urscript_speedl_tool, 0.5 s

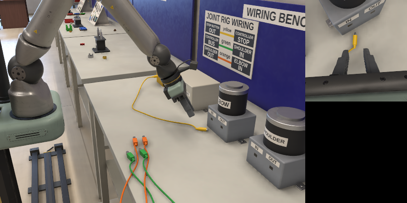R 127 444 927, 49 87 -4, -9 0 -100, 30. Base. Camera 524, 0 40 92, 100 1 0

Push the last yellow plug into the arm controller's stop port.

speedl(in_tool([0.013, -0.006, 0.084, -0.10, 0.00, 0.14]), a=5)
rq_move(186)
set_base([0.000, 0.000, 0.000])
